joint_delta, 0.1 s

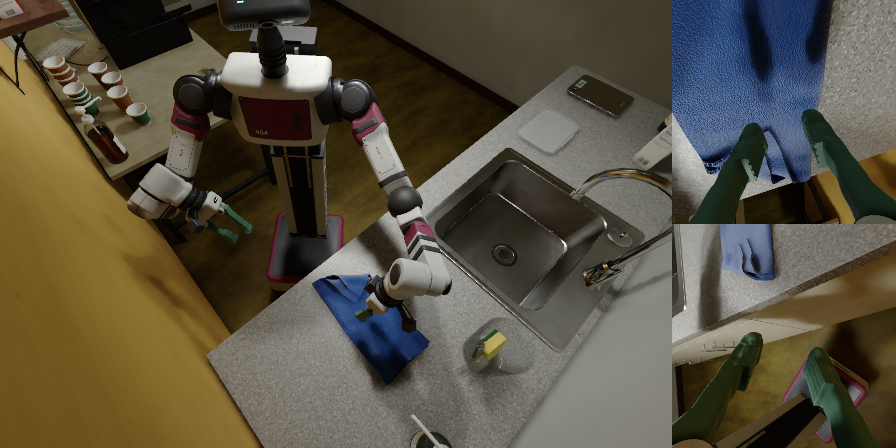R joints 37 21 114 -111 111 41, 401 -68 1076, 14 65 -75, 22 -76 -61, 38. L joints 49 37 56 -130 106 53, 548 266 988, 6 -31 -95, 79 -56 23, 33. Torso joints 793. Camera 786 197 1791, -51 -3 -86, -7 100 1

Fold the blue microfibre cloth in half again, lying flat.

L474487508584532589497
